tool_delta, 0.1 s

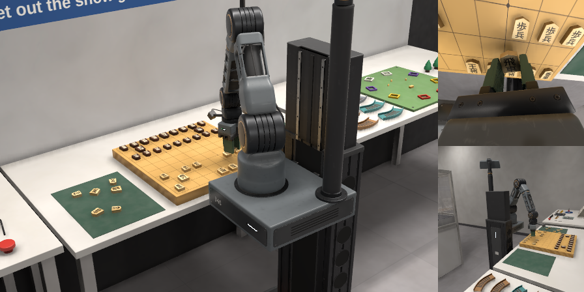R 21 882 1811, -1 100 0, 58 0 82, 30. Base. Camera 968, -1 44 90, 100 3 0

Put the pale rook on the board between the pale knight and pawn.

R480537507499500529493
